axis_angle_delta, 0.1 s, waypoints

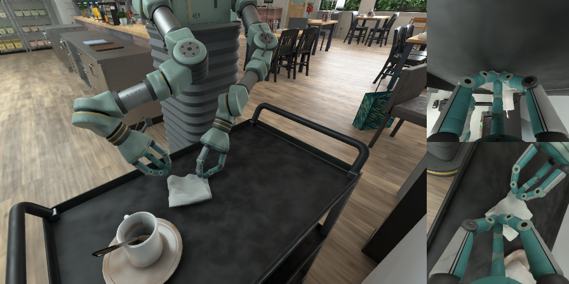R 405 -395 866, 27 51 -82, 96 -5 28, 0, tips 0 -7 147, 7 4 147, -6 5 148. L 459 -296 822, 16 -63 -76, 71 61 -36, 5, tips 0 10 145, 8 -5 145, -10 -6 145. Camera 862 -554 1279, -65 49 -57, 62 79 -2

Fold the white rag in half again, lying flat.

right position: 0.1 0.0 0.0; thumb: 0.0 0.4 -0.2; index: -0.6 -0.2 -0.3; middle: 0.6 -0.3 -0.3
left position: 0.0 0.0 0.7; rotation: 0.28 0.96 -0.10 0.1; gripper: 0.8; thumb: 0.0 0.2 0.1; index: 0.1 0.0 0.1; middle: -0.1 -0.1 0.1
